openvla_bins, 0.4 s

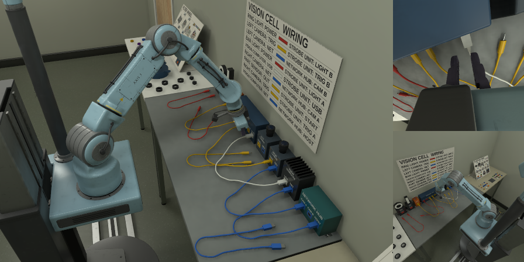R 187 -10 1334, 30 73 62, 16 60 -79, 21. Base. Camera 863, -1 -80 -61

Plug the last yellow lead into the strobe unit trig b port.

128 156 98 129 147 142 75 128 128 128
